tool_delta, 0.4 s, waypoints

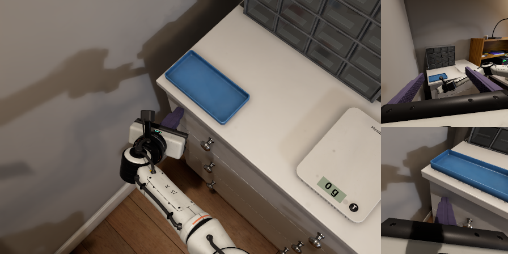R -95 883 399, 27 63 73, 94 0 -35, 0. L -370 489 144, 86 17 47, 49 -10 -87, 128. Camera 1019, -7 92 38, 100 7 0

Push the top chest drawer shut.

R492491482500501500540 L500500501
